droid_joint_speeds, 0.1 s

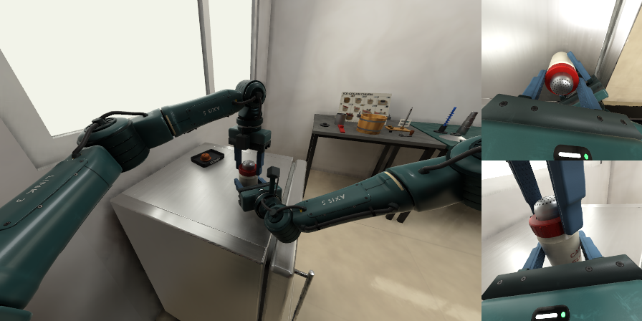R joints 105 12 -124 109 -4 -61 -56, 545 77 903, 86 49 -14, 50 -87 0, 60. L joints 102 16 -83 67 -83 104 32, 536 73 957, -1 -1 -100, -36 -93 1, 59. Torso joints 252. Base. Camera 119 17 1208, 87 17 -47, 19 -98 0

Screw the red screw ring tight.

[0.00, 0.00, 0.00, 0.00, 0.00, 0.00, 0.00, 0.55, -0.02, -0.02, 0.04, -0.01, -0.04, 0.04, -1.42, 0.55, 0.000, 0.000, 0.000, 0.00]
